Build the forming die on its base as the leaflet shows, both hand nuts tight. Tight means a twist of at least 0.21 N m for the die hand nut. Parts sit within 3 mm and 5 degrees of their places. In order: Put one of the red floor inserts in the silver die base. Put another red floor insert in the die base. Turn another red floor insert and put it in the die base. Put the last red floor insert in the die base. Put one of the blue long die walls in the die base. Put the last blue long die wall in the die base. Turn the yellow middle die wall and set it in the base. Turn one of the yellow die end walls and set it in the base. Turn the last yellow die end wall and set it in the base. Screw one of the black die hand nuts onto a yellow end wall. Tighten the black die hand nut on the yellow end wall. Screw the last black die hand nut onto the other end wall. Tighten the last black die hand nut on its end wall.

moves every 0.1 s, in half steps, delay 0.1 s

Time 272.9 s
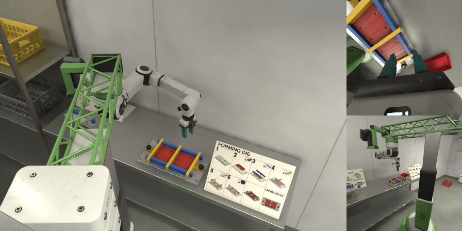C541 R519822581500600499575500567044e455749630

R492492510
hold
hold
hold
hold
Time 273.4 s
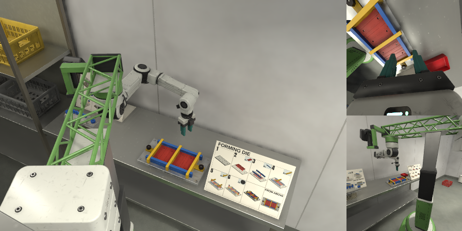C541 R518821583500600499575501567044e453747631

hold
hold
hold
hold
hold
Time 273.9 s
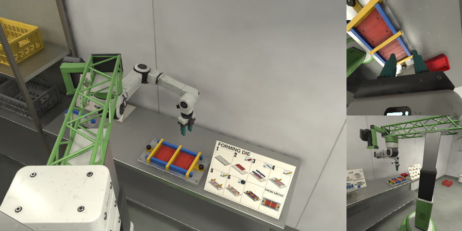C541 R518821583500600499575501567044e453747631

done
